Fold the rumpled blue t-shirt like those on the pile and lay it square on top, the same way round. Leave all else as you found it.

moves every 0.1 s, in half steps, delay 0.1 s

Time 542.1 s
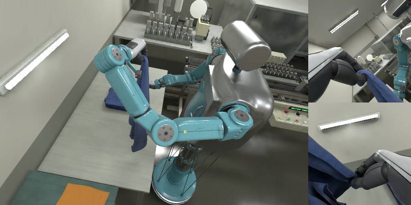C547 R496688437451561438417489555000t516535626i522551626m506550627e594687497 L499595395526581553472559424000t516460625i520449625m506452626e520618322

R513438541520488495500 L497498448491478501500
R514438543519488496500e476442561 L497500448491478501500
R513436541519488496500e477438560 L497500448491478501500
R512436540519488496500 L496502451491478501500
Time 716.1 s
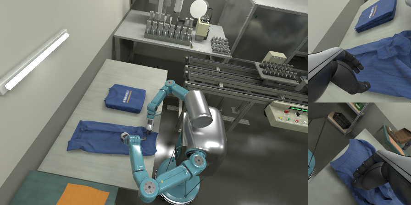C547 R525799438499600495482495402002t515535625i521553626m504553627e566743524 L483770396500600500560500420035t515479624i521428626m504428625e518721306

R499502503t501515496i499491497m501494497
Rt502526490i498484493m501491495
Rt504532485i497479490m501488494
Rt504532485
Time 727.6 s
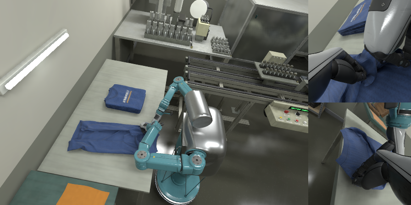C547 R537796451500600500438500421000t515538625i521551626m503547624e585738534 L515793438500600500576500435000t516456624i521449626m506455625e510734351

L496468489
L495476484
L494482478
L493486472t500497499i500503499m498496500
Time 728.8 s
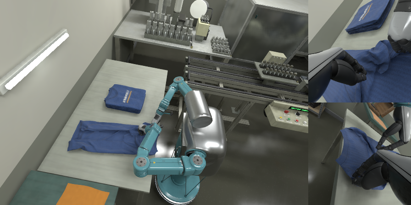C547 R537796451500600500438500421000t515538625i521551626m503547624e585738534 L512785426500600500576500435000t515457624i522448626m504450625e509730339

L499500503500498500500
L502502511500492500500t500503500i500498500m500496501
L505504520501486502500t500512500i501489500m500489501e499502531
L507508528501482502500t500518500i501484501m500485501e501504546
L508512533502478503500i500484500m500488499
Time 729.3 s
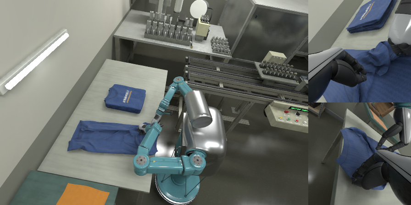C547 R537796451500600500438500421000t515538625i521551626m503547624e585738534 L513785429499600501581501441006t515464624i522442626m504443625e509730345

L507518531502474503500i499492500m500491500
L506522526502476503500t500503500i499497499
L506528522502480503500
L503532517502486503500
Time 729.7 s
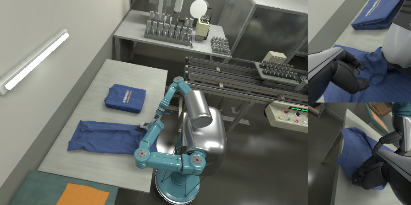C547 R537796451500600500438500421000t515538625i521551626m503547624e585738534 L514789435497600502590503456029t515476624i522431626m504432625e511735355

L502532511501492502500t500499501i500501500
L502528503
L502524499
L500518500
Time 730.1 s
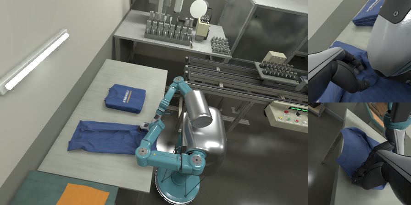C547 R537796451500600500438500421000t515538625i521551626m503547624e585738534 L514796437496600502592505460028t515475625i522432626m504432625e512739358

Le499498503
hold
hold
Li499500500
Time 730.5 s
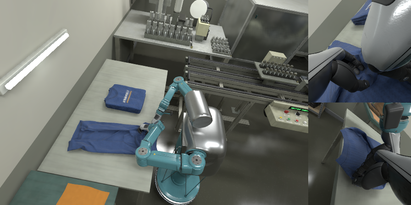C547 R537796451500600500438500421000t515538625i521551626m503547624e585738534 L514797437496600502592505460028t515475625i521432626m504432625e512739358

hold
L500502500
hold
Lm501499500
L500502500
hold
L500504500
hold
L500502500i501500500
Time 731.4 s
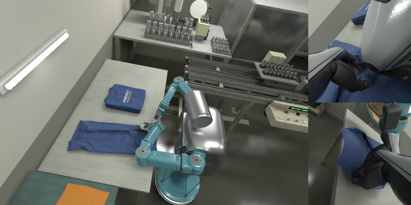C547 R537796451500600500438500421000t515538625i521551626m503547624e585738534 L514798437496600502592505460028t515475625i521432626m505432625e512739358

Lm499500500
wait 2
L500502500502500503500i500500499
L501504497503502510500
L502504496503504510500
L501502497501502506500i500499500
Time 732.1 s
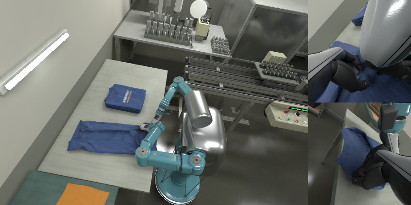C547 R537796451500600500438500421000t515538625i521551626m503547624e585738534 L514798437492600504591509459028t515475625i521432625m504432625e512740358

hold
Lt500500499
L500502500
Li499500501
hold
Lt500498500
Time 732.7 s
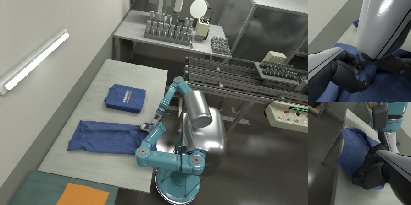C547 R537796451500600500438500421000t515538625i521551626m503547624e585738534 L514798437490599504591511459028t515475624i521431625m504432625e512740358

Lt501493499i500502499m500502499
Lt501486497i500507498m500505499
Lt502478493i500514496m501508498
L500502500t502477491i500515495m501509497
L500502500t502484494i500512496m500508498
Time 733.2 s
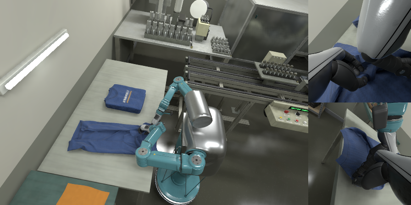C547 R537796451500600500438500421000t515538625i521551626m503547624e585738534 L514798436490599504591511459003t516457620i521441623m504438624e512740358

Lt501489496i499509497m500506499
L500502500t501489496
Lt501488495i499511496m500505498
Lt501487495i500513496m500506498
L500502500
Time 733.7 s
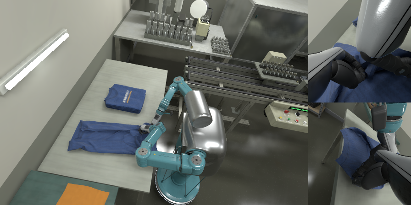C547 R537796451500600500438500421000t515538625i521551626m503547624e585738534 L514798437490599504591511459000t517454620i521441624m504443623e512740358

Lt502486494i500514495m500506498
Lt502485493i499515494m500507498
hold
L500504500t501484493m501506498
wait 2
Li500516494m500506497
Lt502483492
Lm500507497
hold
L500500500
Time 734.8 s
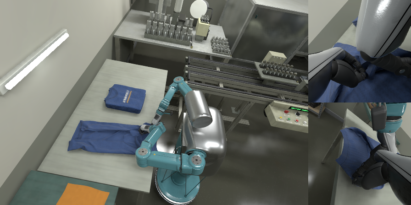C547 R537796451500600500438500421000t515538625i521551626m503547624e585738534 L514798436490599504591511459000t517455621i521442624m504446624e512740358

L500492500499502498500i499516493
L497484499498506497500
L496474498500508496500
L497470495500508496500t502483492m501506498
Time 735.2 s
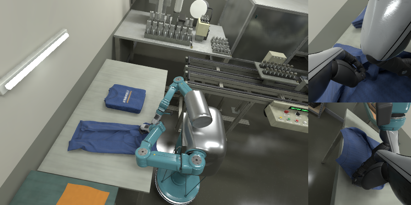C547 R537796451500600500438500421000t515538625i521551626m503547624e585738534 L514795436492600504589509456000t517454621i523442625m504447623e512738356

L498472492497510495500i497517493
L494474490496510493500t502483492m501506497
L494476485496510493500
L493480481497510495500i499517493m500507497
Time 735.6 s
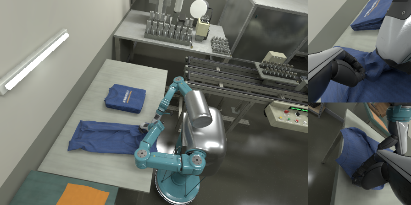C547 R537796451500600500438500421000t515538625i521551626m503547624e585738534 L513790434496600502586504450000t516453621i520443625m504447624e510734351

L494484478497510495500e496478470
L494486478497508495500e496478470
L494490482497506495500t502482491i499518492
L497494488498504497500
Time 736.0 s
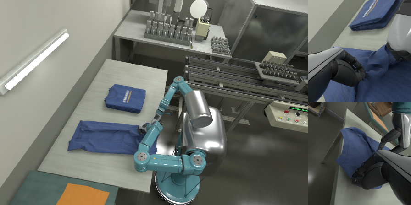C547 R537796451500600500438500421000t515538625i521551626m503547624e585738534 L512787429500600500583500444000t517453621i522442625m503447624e509730346

hold
L499498498
hold
hold
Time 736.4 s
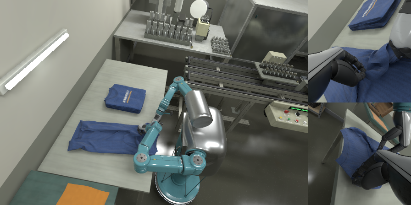C547 R537796451500600500438500421000t515538625i521551626m503547624e585738534 L512786429500600500583500444000t517453621i523443625m503447624e509730344

hold
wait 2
Lm501507496
hold
hold
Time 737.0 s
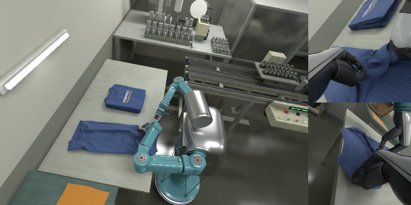C547 R537796451500600500438500421000t515538625i521551626m503547624e585738534 L512786429500600500583500444000t516452621i523444625m503447624e509730344

hold
hold
hold
hold
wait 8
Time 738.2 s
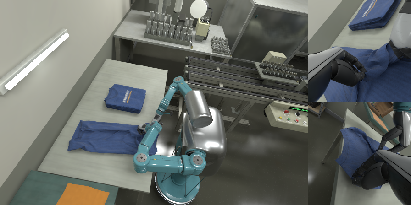C547 R537796451500600500438500421000t515538625i521551626m503547624e585738534 L512786429500600500583500444000t515451620i523445625m503447624e509730345

hold
hold
hold
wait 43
L498500492
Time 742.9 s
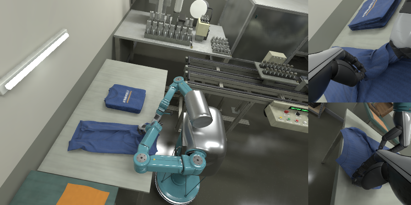C547 R537796451500600500438500421000t515538625i521551626m503547624e585738534 L512786429500600500583500444000t515452620i523445624m503447624e509730345

L494500482
L492500475500502500500
L488502472
L488500472
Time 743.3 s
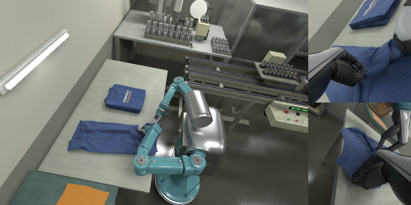C547 R537796451500600500438500421000t515538625i521551626m503547624e585738534 L510787424500600500582500443000t515452620i523445624m503447624e509730339

L489500474
L487502475500498500500
L486506476500496500500
L487512478500494500500
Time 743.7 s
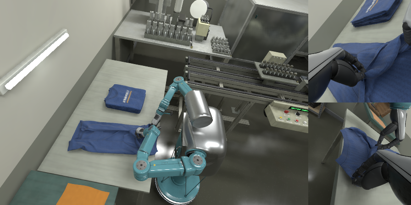C547 R537796451500600500438500421000t515538625i521551626m503547624e585738534 L507787419500600500583500444000t515452620i523445624m503447624e510730333

L486516480500494500500
L485518483500494500500
L486518485500494500500e502502487
L490516487
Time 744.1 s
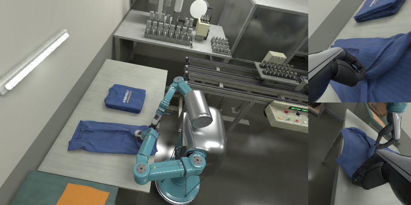C547 R537796451500600500438500421000t515538625i521551626m503547624e585738534 L505791415500600500585500448000t515452620i523445624m503447624e511732330

L493512492500498500500
L497508495
hold
L500500500
